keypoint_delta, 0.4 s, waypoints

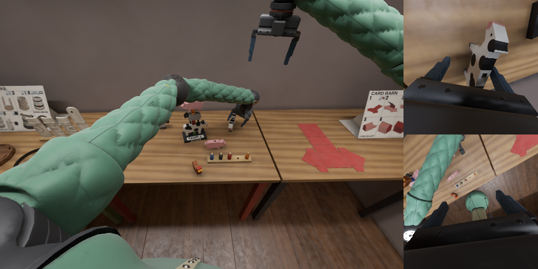R 232 193 572, 0 100 0, 96 0 -30, 110. L 225 674 799, -29 95 10, -90 -31 32, 91. Base. Camera 739, 0 70 71, 100 0 0

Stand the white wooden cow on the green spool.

L501501501544514483454484515 B500500500
